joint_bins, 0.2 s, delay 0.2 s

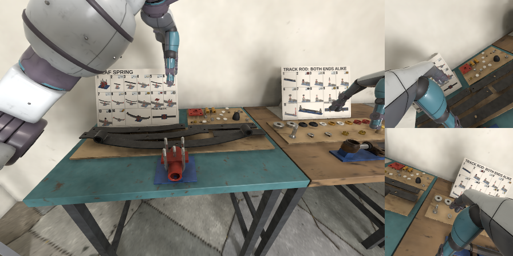R joints 74 80 -8 103 83 -86 26, 668 -560 191, -3 19 -98, 99 -12 -5, 119, tips 21 -13 152, 30 130 154, 6 130 155. L joints 124 23 -49 101 55 -115 56, 765 26 304, 0 0 -100, -100 0 0, 119, tips 21 14 152, 30 -130 154, 6 -130 154. Torso joints 278. Base. Head -4 31. Camera 268 -7 400, 85 -6 -52, -7 -100 0

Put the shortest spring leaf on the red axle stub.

148 120 107 127 122 128 134 255 128 128 128 128 128 128 128 128 128 129 128 128 127 128 127 128 255 128 128 128 128 128 128 128 128 128 126 128 128 128 128 128
